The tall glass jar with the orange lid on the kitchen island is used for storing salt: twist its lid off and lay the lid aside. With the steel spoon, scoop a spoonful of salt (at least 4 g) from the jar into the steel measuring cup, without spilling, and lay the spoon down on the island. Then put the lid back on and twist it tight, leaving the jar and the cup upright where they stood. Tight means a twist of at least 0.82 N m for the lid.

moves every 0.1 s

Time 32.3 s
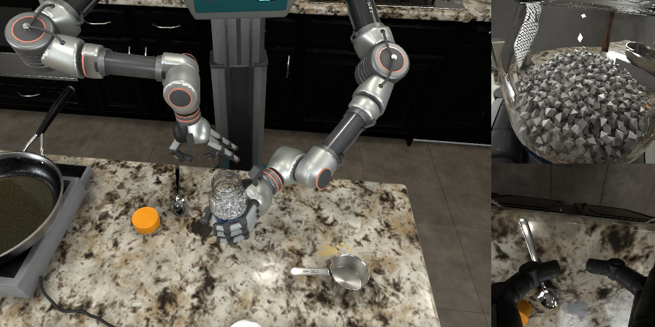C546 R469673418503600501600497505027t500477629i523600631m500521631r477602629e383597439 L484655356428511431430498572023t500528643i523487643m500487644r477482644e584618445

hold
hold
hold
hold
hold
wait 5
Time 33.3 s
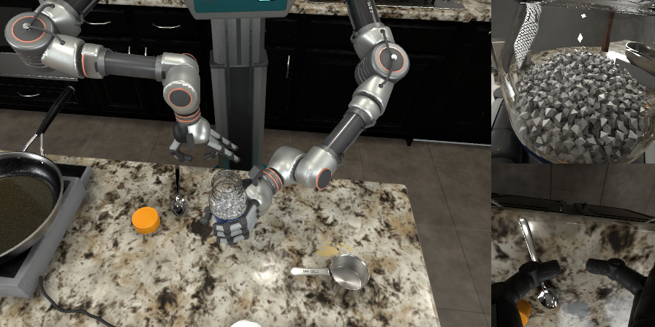C546 R469673418503600501600497505027t500477629i523600631m500521631r477602629e383597439 L484655356428511431430498572023t500528643i523487643m500487644r477482644e584618445

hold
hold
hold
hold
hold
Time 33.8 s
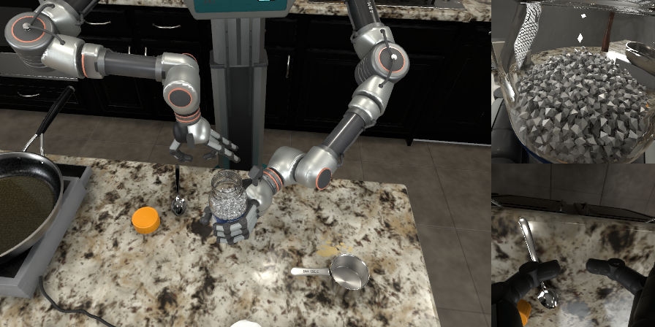C546 R469673418503600501600497505027t500477629i523600631m500521631r477602629e383597439 L484655356428511431430498572023t500528643i523487643m500487644r477482644e584618445

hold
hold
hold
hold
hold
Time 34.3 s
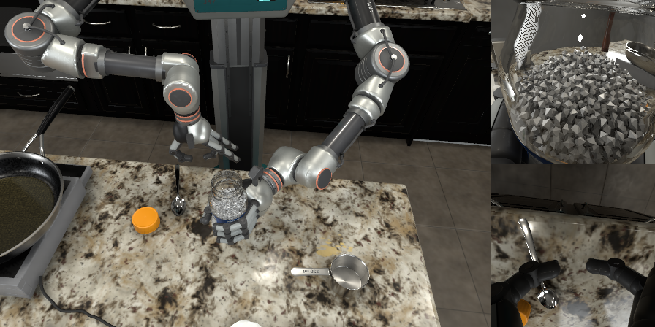C546 R469673418503600501600497505027t500477629i523600631m500521631r477602629e383597439 L484655356428511431430498572023t500528643i523487643m500487644r477482644e584618445

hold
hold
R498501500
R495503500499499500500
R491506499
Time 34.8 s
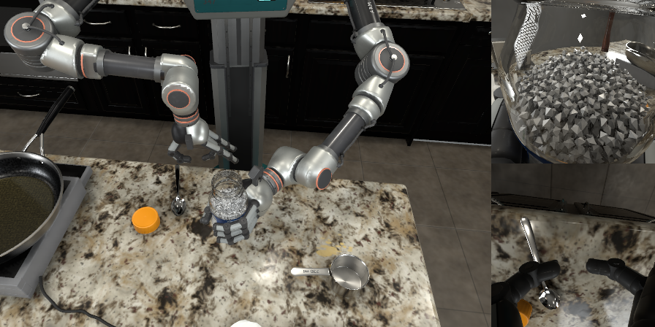C546 R468674418503600500600497505027t500477629i523600631m500521631r477602629e382597439 L484655356428511431430498572023t500528643i523487643m500487644r477482644e584618445

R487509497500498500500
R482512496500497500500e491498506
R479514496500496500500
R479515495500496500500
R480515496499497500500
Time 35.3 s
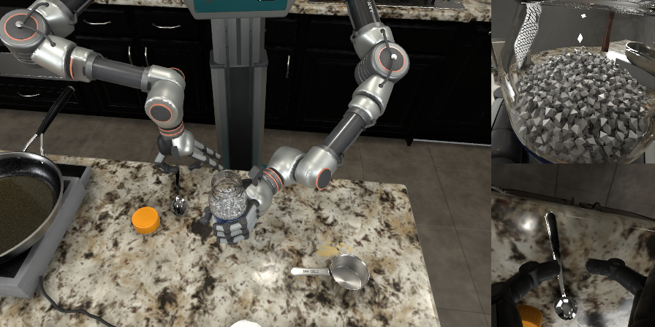C546 R457682415503600501599497512027t500477629i523600631m500521631r477602629e377597443 L484655356428511431430498572023t500528643i523487643m500487644r477482644e584618445

R485514497499498500500
R490513499
R495511500
R498508501
R500506501
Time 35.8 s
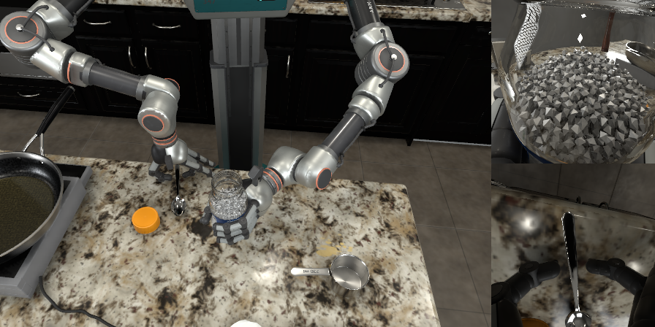C546 R453688414503600501599497513027t500477629i523600631m500521631r477602629e375599446 L484655356428511431430498572023t500528643i523487643m500487644r477482644e584618445

R500503500
R500501500
hold
Rt500503500i500502498m500497500
Rt500505500m500495500
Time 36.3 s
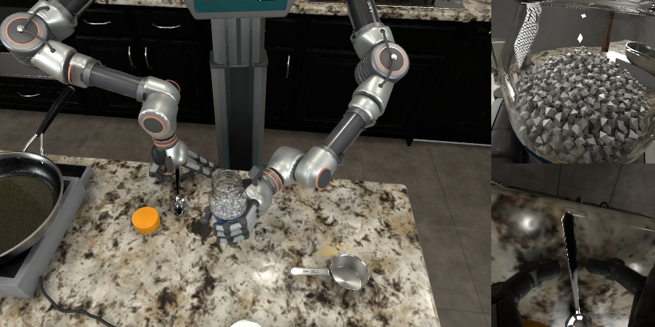C546 R453689414503600500599497513026t500477629i523600631m500521631r477602629e375600446 L484655356428511431430498572023t500528643i523487643m500487644r477482644e584618445

hold
Rt500504500i500503497m500495500
Rt500503500m500495500
Rt500503500m500495500
Rt500503500m500495500
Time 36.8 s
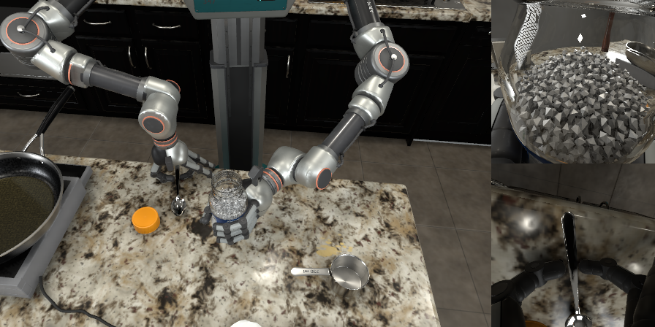C546 R453689414503600500599497513012t500483630i523599632m500513631r477602629e375600446 L484655356428511431430498572023t500528643i523487643m500487644r477482644e584618445

Rt500504499m500495500
Rt500504499m500495500
Rt500504499m500495500
Rt500500499m500499499
Rt500504497i500502498m500492495r500497502
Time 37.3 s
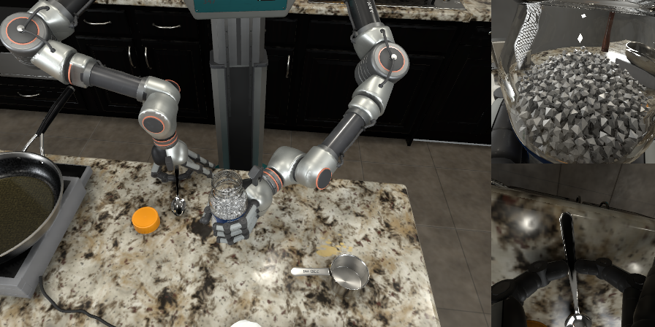C546 R453689414503600500599497513006t500486629i523599632m500509631r477602629e375600446 L484655356428511431430498572023t500528643i523487643m500487644r477482644e584618445

Rt500508494i500499501m500485489r500495505
Rt500511493i500496503m500482487r500494505
Rt500508495i500494504m500487492r500494505
Rt500507497m500489494r500493506
Rt500504499i500495503m500493497r500498502
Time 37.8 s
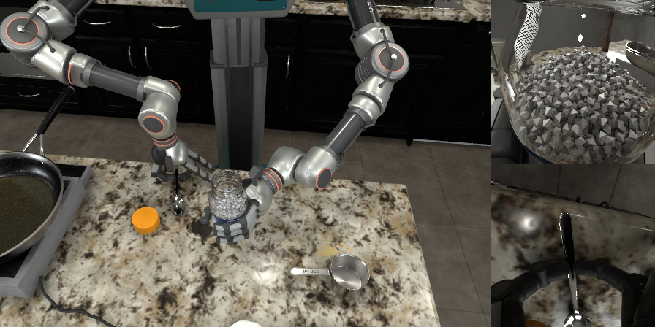C546 R453688414503600500599497513003t500487628i523592637m500508630r477592638e375600446 L484655356428511431430498572023t500528643i523487643m500487644r477482644e584618445

Rt500502500i500496503m500496499r500503498
Ri500499501r500504497
Ri500502499m500496498r500504497
hold
Ri500503498r500503498
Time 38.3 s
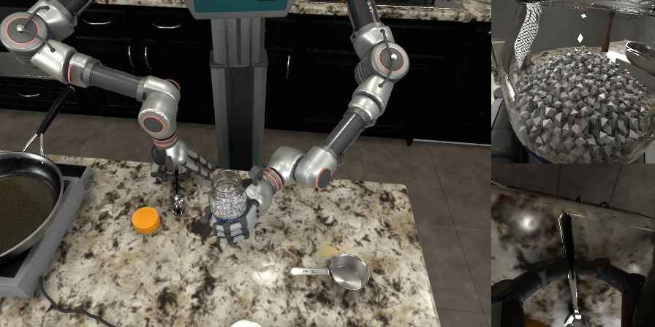C546 R453688414503600500599497513003t500487628i523592637m500508630r477596635e375600446 L484655356428511431430498572023t500528643i523487643m500487644r477482644e584618445

hold
Ri500502498
hold
hold
R500499501 L499498500500500498500
R500496501 L498498500498500497500
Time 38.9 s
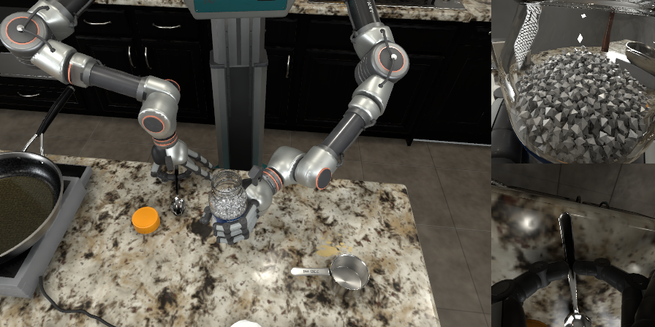C546 R453688414503600500599497513003t500487628i523594636m500508630r477596635e375600446 L484655356428511431430498572023t500528643i523487643m500487644r477482644e584618445

R500490501500499500500 L497498499495500495500
R500484501 L496498498493500492500
R498477499501498501500 L494497497491499490500
R497470498502496501500t500503499m500496499 L493497497490499489500
R495462496504492501500 L493497497489500488500
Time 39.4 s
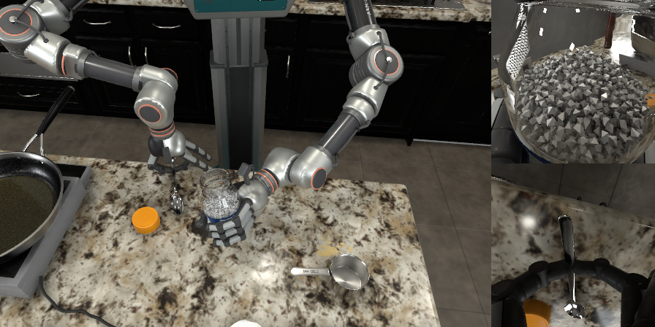C546 R452678413502600501599497516002t500487629i523595635m500507630r477596635e373594445 L481655354430510429432519570023t500528643i523487642m500487644r477482644e580620446

R493454494505489502500e499470492 L493498497489500488500
R492450493506488503500t500504498m500496498e500466491 L493498497489499489500
R491448493506487504500 L493497497489499489500e491501498
R490447494506487504500 L494498497489500488500
R489447493506487504500 L494497496489500488500
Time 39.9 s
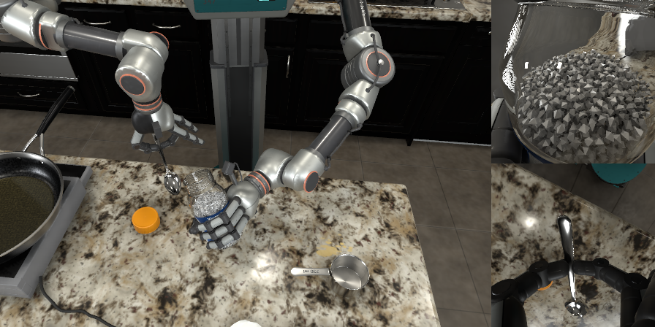C546 R448654410497599510593499536002t500487629i523595635m500506630r477596635e373578442 L478655352432509427438546563023t500528643i523487642m500487644r477482644e575621445

R486451491506486505500 L493497496489500489500
R482456488506485505500 L492497497489500489500
R474465483505485505500 L493498497489500488500e490500498
R469474479505486506500 L492498497490499488500e490498498
R474483483504489505500 L493498496490499489500
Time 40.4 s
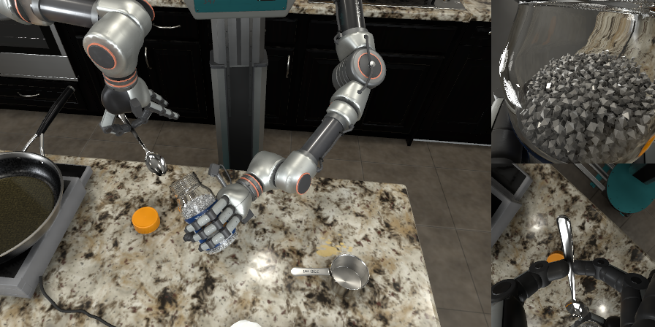C546 R436631404485597517580502560002t500487629i523595635m500506630r477596635e374567440 L474655349434506425451571550023t500528643i523487642m500487644r477482644e570621445

R483490489502493503500 L492497497489500489500
R492496495501497502500 L494497497490500490500
R498498499 L494497499493500492500
L497497499496500494500
L499498499497500496500
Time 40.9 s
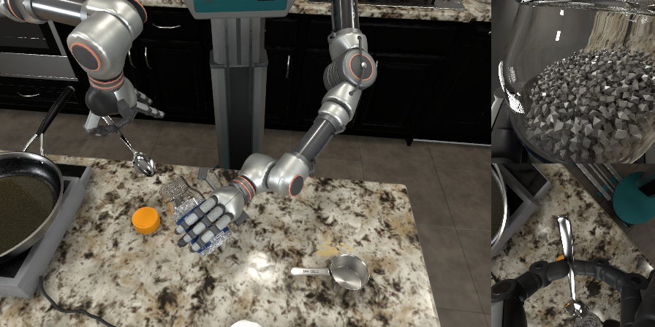C546 R429627399480596519575502567002t500487629i523595635m500506630r477596635e374566440 L470654347435504424465587535023t500528643i523488642m500487644r477482644e565622445

hold
hold
hold
B500500501
B500500509
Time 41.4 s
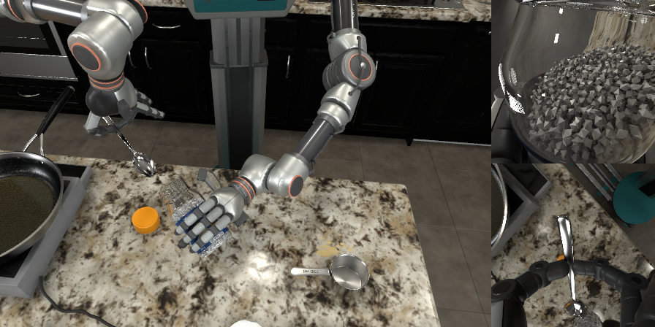C546 R429627399480596519575503567002t500487629i523595635m500506630r477596635e375566440 L470654347435503424466588533023t500528643i523488642m500487644r477482644e564622445

B500500522
B500500536
B500500549
B500500560
B500500567
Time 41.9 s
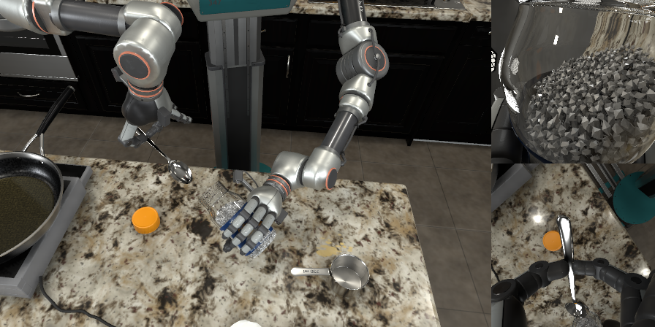C546 R451628391477596516564502577002t500487629i523595635m500506630r477596635e390566423 L499654345447503415461588527023t500528643i523488642m500487644r477482644e577622456

B500500570
L499497502 B500500571
Rt500505497m500496499 B500500570
B500500564
B500500556
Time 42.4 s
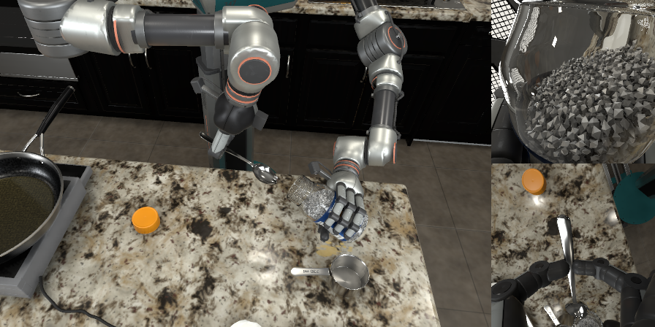C546 R490627384474596509541502591001t500487629i523595635m500506631r477596635e424566399 L549654353471503404455588516023t500528643i523488642m500487644r477482644e595622481

B500499545
B500499532
R497500500499500499500 B499500518
hold
hold
